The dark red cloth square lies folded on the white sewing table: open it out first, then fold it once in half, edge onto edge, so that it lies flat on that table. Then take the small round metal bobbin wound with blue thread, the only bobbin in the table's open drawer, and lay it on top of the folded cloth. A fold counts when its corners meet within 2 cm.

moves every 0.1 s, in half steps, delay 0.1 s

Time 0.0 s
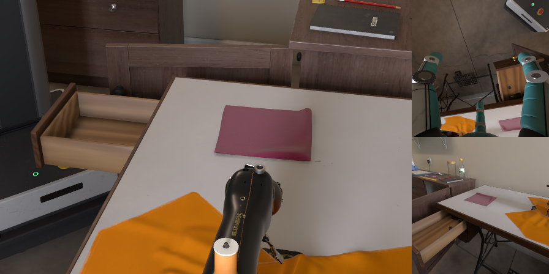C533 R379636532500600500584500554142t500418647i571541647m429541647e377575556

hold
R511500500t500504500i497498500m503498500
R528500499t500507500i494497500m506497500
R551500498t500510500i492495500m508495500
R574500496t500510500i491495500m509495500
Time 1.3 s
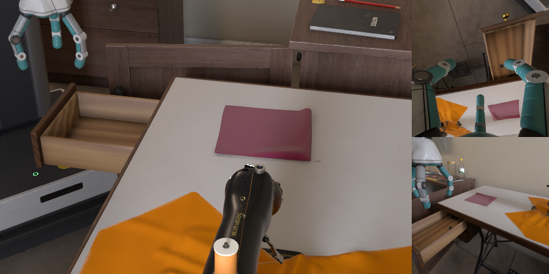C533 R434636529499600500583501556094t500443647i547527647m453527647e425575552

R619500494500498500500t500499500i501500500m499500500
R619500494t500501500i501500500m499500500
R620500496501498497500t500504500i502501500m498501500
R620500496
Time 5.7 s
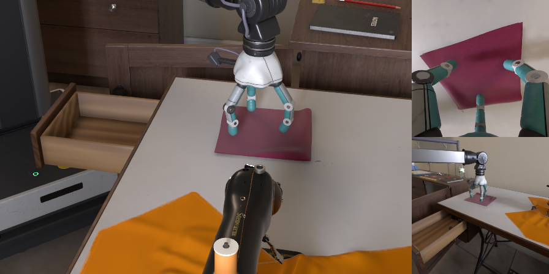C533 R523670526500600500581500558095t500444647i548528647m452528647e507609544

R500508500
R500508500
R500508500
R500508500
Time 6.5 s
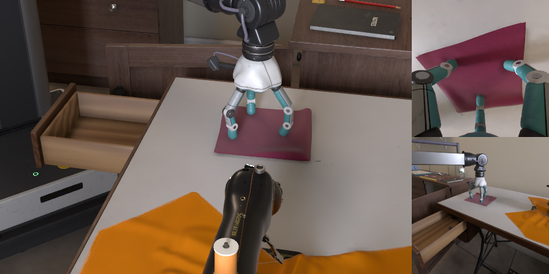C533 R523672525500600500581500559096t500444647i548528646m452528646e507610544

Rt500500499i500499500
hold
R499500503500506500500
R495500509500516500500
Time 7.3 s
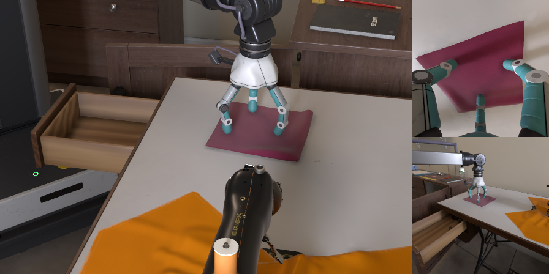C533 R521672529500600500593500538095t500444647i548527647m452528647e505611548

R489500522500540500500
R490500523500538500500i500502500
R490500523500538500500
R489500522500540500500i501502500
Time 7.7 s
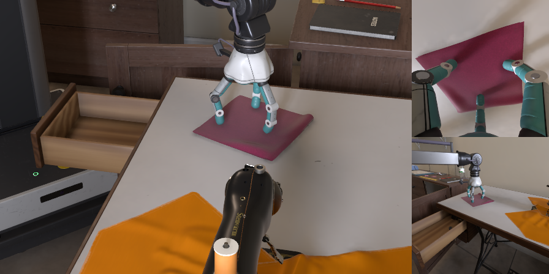C533 R519672534501600500599499510094t500444647i547528647m452528647e502611552

R489500522500540500500
R489500522500540500500t500500499
R489500522500540500500i502501500m500499500
R489500522500540500500
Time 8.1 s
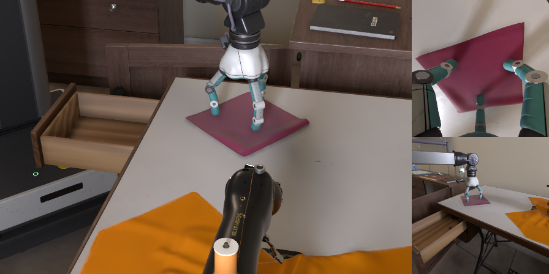C533 R517672539501600500598499481095t500445646i547528647m452528647e500611557

R488500522501538502500
R488500522501538502500i502500500
R489500522500540500500
R489500522500540500500
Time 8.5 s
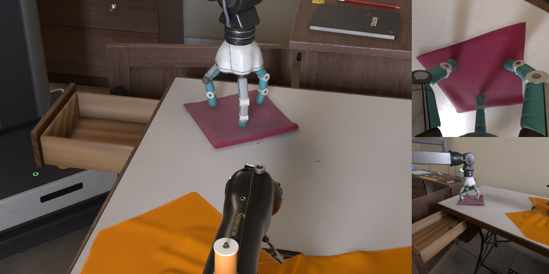C533 R515672543500600500589500454095t500445646i548528647m452528646e498611561

R488500522500538500500
R488500522501538502500
R489500522501540502500i501499500
R489500522500540500500
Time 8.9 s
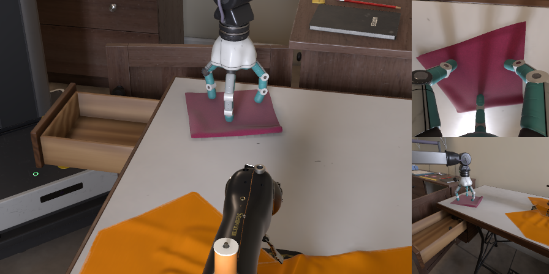C533 R513672548500600500572500430096t500445646i549529646m452528646e495611566

R489500522500536500500t500500501m500500501
R492500516500530500500
R494500511500522500500i500499500
hold
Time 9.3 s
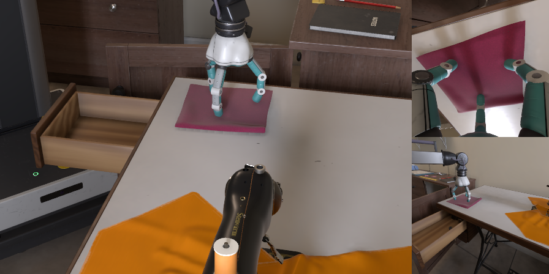C533 R511672552500600499555499416096t500445647i549528646m452528647e493611570

Ri499499500
hold
R500500500502500499500m499499500
hold
Rt500499500
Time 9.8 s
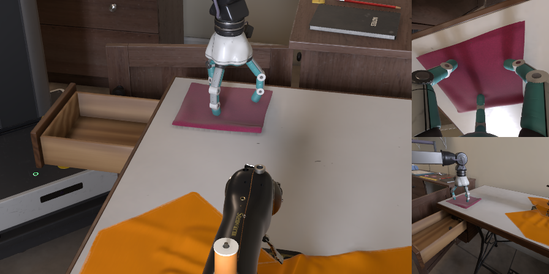C533 R511672552500600499554499416095t500445647i549527646m452528647e493611570

R500496500i499500501m500498500
R500484500e499484498
R498470501i499500500e499470498
R497460499m500500499e499462498
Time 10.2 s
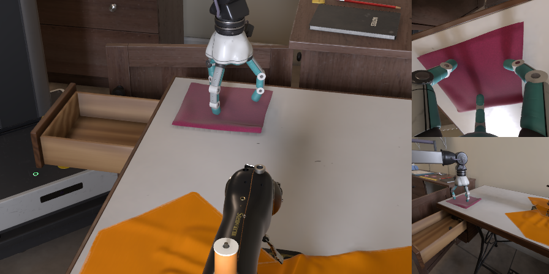C533 R511670552500600500554500416095t500444647i548527647m452527647e493607570

R499464498m500501500e499466498
R500480500i501501500m500501500e502480499
hold
hold
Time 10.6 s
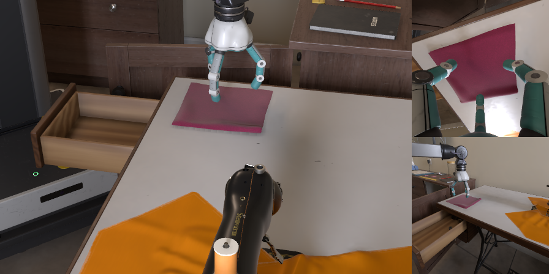C533 R511664552500600500554500416095t500444647i548527647m452528647e493602570

hold
hold
R489500509t500502500i498499500m502499500
R476500521t500506500i495497500m505497500
R467498531t500509500i493496500m508496500
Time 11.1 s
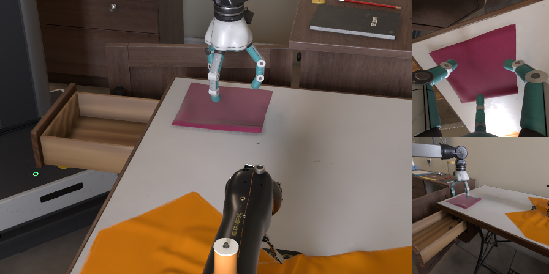C533 R509664553500600500554500416094t500445647i547527647m453527647e491603572

R464500534t500510500i491495500m509495500
R464500534t500510500i490494500m510494500
R464500534t500510500i490494500m510494500
R464500534t500511500i490494500m510494500
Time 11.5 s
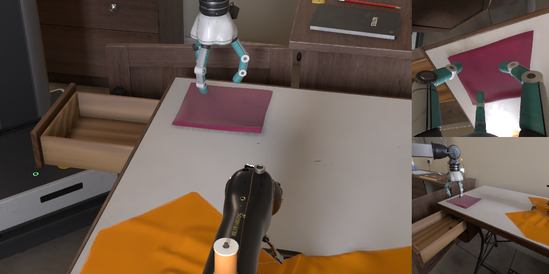C533 R502664561500600500554500416069t500458647i537521647m463521647e483603579

R464500532500498500500t500511500i490494500m510494500
R468500528t500511500i490494500m510494500
R475500523t500511500i490494500m510494500
R486500514t500511500i490494500m510495500
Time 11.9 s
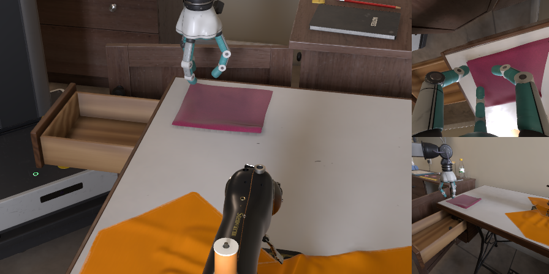C533 R494664567501600500554499416041t500472647i525514647m475514647e476603585

Rt500506500i495497500m505497500
R500500500t500502499i497499499m502499499
Rt500506498i493496497m507496497
Rt500501500i498499500m502499500
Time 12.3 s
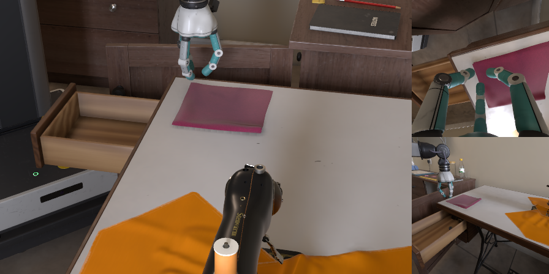C533 R493664568501600500554499416026t500479647i518510647m482511647e476603586

hold
Ri502501501
R500508500e502510499
R500522500e502522499
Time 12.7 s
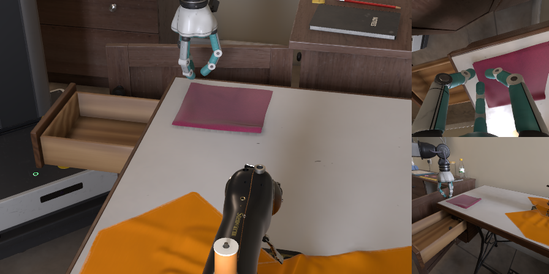C533 R493665568500600500554500416022t500481647i516510647m484509647e476603586

R500532500e502532499
R500528500e502528499
hold
hold
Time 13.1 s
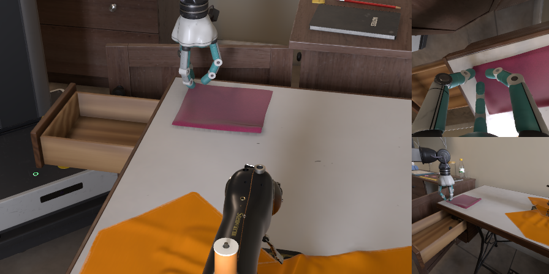C533 R493670568500600500554500416022t500480647i517510647m484509647e476608586

hold
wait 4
R500502500
R500506500
R500508500
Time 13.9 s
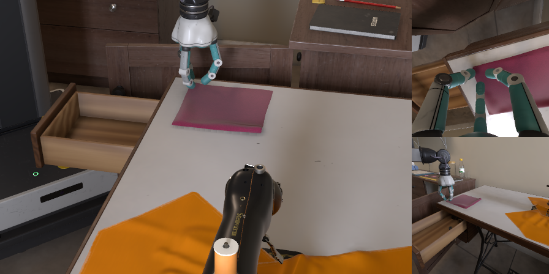C533 R493670568500600500554500416022t500480647i517510647m484509647e476608586

R500508500
R500508500
R500508500
R500508500
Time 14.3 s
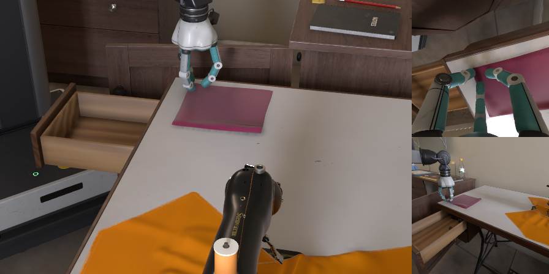C533 R493672568500600500554500416022t500480647i517510647m484509647e476611586

R500500500
hold
Rm498501501
hold
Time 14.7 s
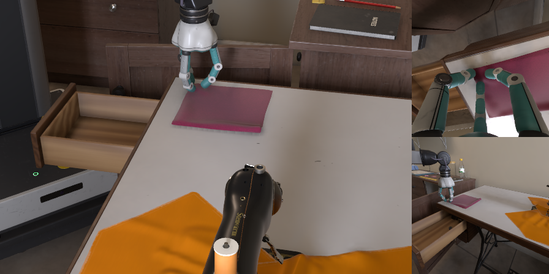C533 R493672568500600500554499416021t500481647i516509646m484509646e476611586

Rm498501501
hold
Rt500504500i498499501m502499501
Rt500505500i497498500m503498500
Rt500505500i496498500m504498500
Rt500505500i496498500m504498500
Rt500505500i496498500m504498500
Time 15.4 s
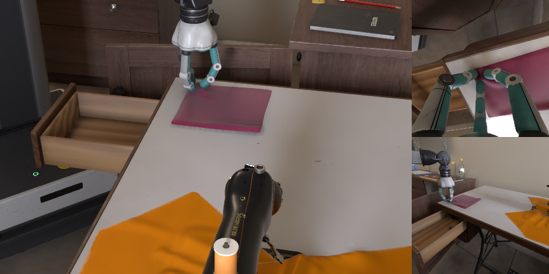C533 R493672568500600500555499416013t500486647i513508646m487507646e476611586

Rt500505500i496498500m504498500
Rt500505500i496497500m504498500
Rt500505500i496497500m504498500
Rt500506500i495497500m504497500
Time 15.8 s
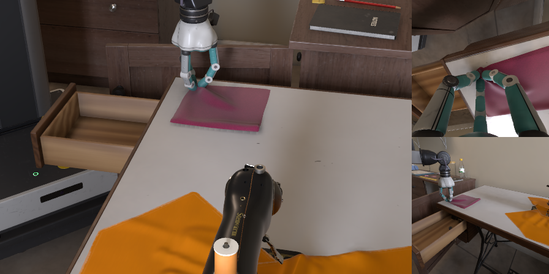C533 R493672568501600500555499416006t500490647i510506647m490506647e476611586

Rt500507499i499499499m505497499
Rt500504498i496497498m504498498
Rt500509496i490493495m509494495
R502494499t500511494i485490492m513492492e500492500
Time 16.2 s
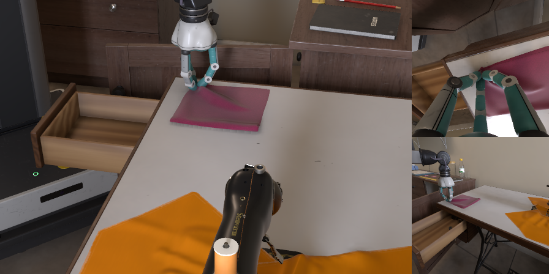C533 R493672568501600500555499416002t500493648i509507647m492505647e476610586

R502478499t500512493i485490491m514491491e500476500
R500458500t500512493e500462500
R498446501e500454500
R500442500e500454500
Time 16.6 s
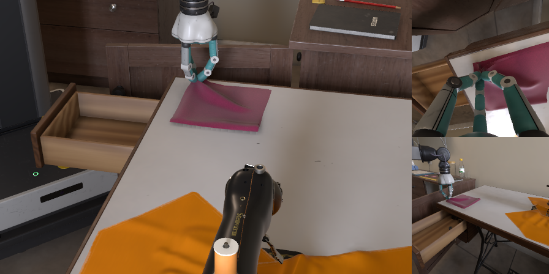C533 R493666568500600500555500416000t500494647i508506647m494502646e476606586

R500442500e500456500
R500448500e500456500
R500458500e500458500
hold
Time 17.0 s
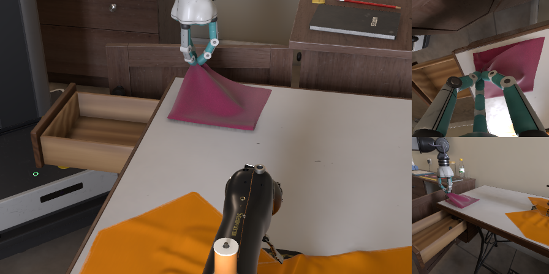C533 R493656568500600500554499416000t500494647i508506647m494502646e476596586

hold
hold
hold
hold
R496498495494500496500
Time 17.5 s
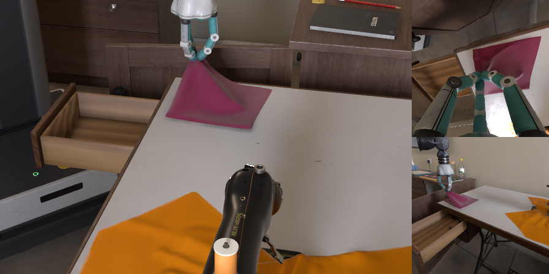C533 R493655568500600500554500416000t500494647i508506647m494502646e476593586

R491498489487500490500
R487494484480500482500
R485490478474500478500
R482484477471500477500
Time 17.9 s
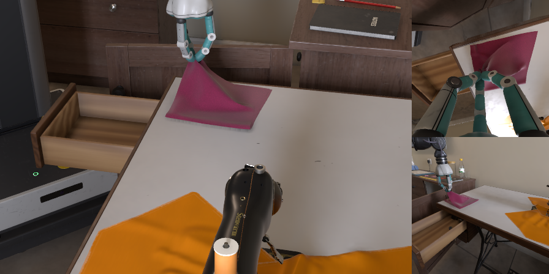C533 R492654566508599491554489417000t500494647i508506647m494502646e470593589

R481480475469500476500
R480474473469500476500
R480468472470500475500
R480462467470500475500
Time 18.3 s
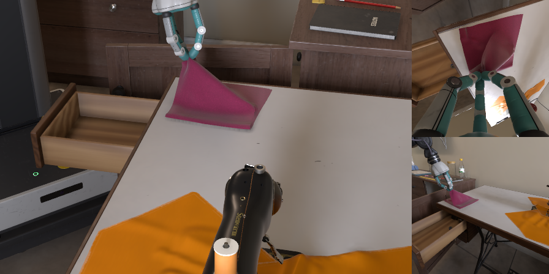C533 R488650560524592470550461422000t500494647i508506647m494502646e457593597

R479458463469500478500
R476456452472502479500
R473458440475500480500
R474476426
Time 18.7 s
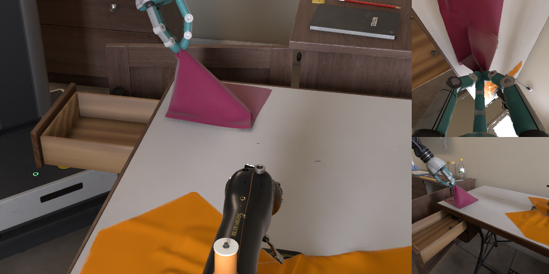C533 R484640549540576449540436434000t500494647i508506647m494502646e442593599

R478500420499500498500
R487520417510502509500
R493534419519500516500
R497540425526500522500
